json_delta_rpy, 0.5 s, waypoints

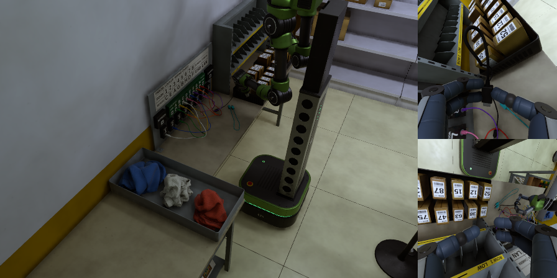R 299 -323 367, 11 46 -88, -24 87 43, 22, tips 0 -20 130, 12 18 131, -12 19 130. L 347 -47 185, 36 -74 -57, -66 22 -71, 10, tips 0 14 126, 12 -14 130, -12 -13 131. Base. Camera -399 1796 1490, 36 -65 -67, -87 -48 1

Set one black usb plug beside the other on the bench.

{"right": {"position": {"x": -0.1, "y": -0.2, "z": -0.1}, "rotation": {"roll": -0.1, "pitch": 0.0, "yaw": 0.0}, "thumb": {"thumb_x": 0.0, "thumb_y": -0.2, "thumb_z": 0.1}, "index": {"index_x": 0.0, "index_y": 0.3, "index_z": 0.1}, "middle": {"middle_x": 0.0, "middle_y": 0.1, "middle_z": 0.1}}, "left": {"position": {"x": -1.3, "y": -2.5, "z": 95.1}, "rotation": {"roll": -6.0, "pitch": -37.6, "yaw": -20.3}, "grip": 0.00, "thumb": {"thumb_x": 0.0, "thumb_y": -8.0, "thumb_z": -3.0}, "index": {"index_x": 0.0, "index_y": 10.0, "index_z": -5.0}, "middle": {"middle_x": 0.0, "middle_y": 10.0, "middle_z": -5.0}}, "base": {"forward": -0.1, "left": -0.1, "turn_left": 0.0}}
